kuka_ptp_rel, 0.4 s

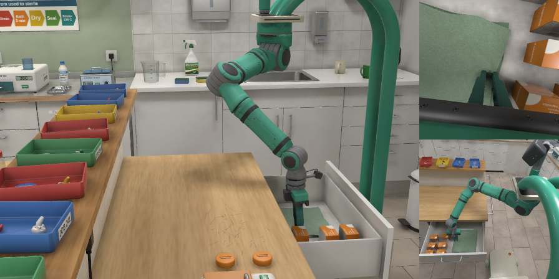R joints -49 89 -128 93 -89 47 -40, 68 559 693, -11 0 -99, -2 100 0, 16. Camera 502 2066 1507, -7 -95 -29, -100 8 -1

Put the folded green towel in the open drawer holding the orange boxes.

PTP_REL {A1 -1.35, A2 -0.87, A3 0.89, A4 -0.97, A5 2.13, A6 -1.04, A7 -0.83}
GRIP(16.1)
